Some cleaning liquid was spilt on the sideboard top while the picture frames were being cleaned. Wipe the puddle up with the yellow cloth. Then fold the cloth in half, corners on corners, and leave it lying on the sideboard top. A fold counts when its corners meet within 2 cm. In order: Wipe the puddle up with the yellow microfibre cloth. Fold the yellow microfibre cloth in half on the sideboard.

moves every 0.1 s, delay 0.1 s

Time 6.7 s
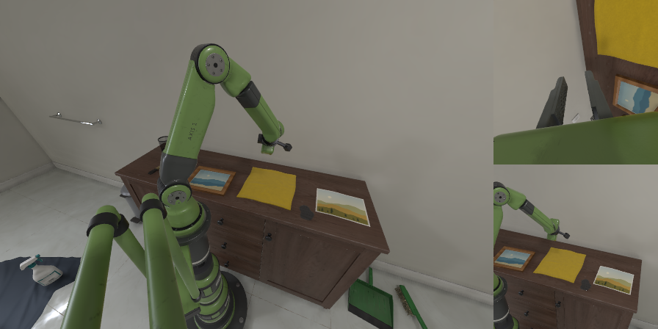C534 R522593424503565576482575436033

R521526469486477477500
R522526468486476477500
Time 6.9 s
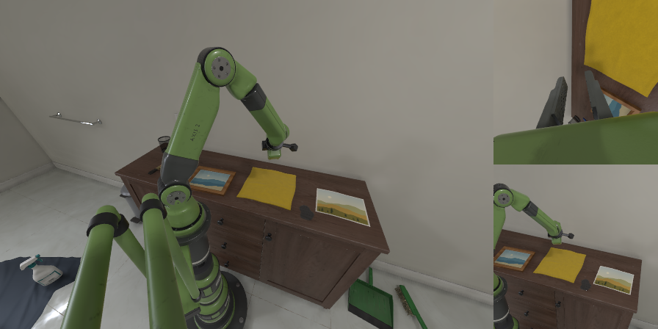C534 R526598419503572570505570428033

R522526467486475478500
R522524466486475479500
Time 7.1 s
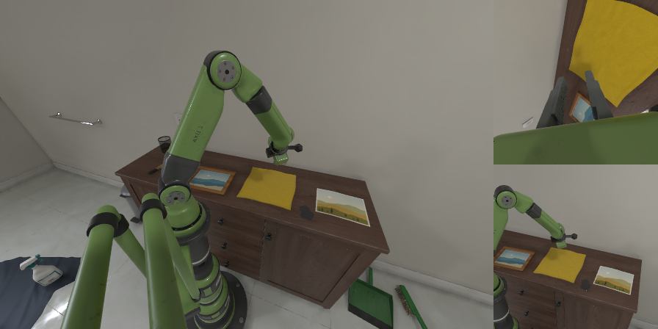C534 R531604412503577563528560425033

R522523465486474480500
R522522465486474481500
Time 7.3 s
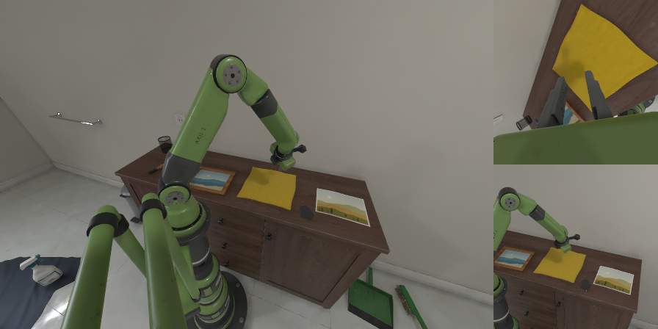C534 R536610404505584555554544428033

R523522463486473482500
R523521462486472483500
